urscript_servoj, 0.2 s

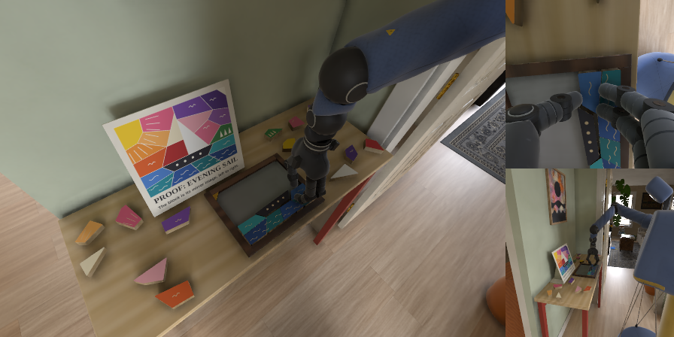R joints 111 22 -123 118 -59 6 -11, 631 -46 45, -1 0 -100, -97 -23 1, 20, tips 0 -22 175, 15 21 177, -15 20 177. Torso joints 680. Base. Camera 308 216 629, 57 -21 -80, -26 -96 7
servoj([1.9371, 0.3780, -2.1454, 2.0662, -1.0372, 0.1114, -0.1893])
rq_move(222)
set_thumb([0.000, -0.022, 0.175])
set_index([0.015, 0.021, 0.177])
set_middle([-0.015, 0.020, 0.177])
set_torso([0.680])
set_base([0.000, 0.000, 0.0000])

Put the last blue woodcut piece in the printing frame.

servoj([1.9492, 0.3816, -2.1371, 2.0708, -1.0441, 0.1240, -0.1869])
rq_move(223)
set_thumb([0.000, -0.021, 0.175])
set_index([0.015, 0.022, 0.177])
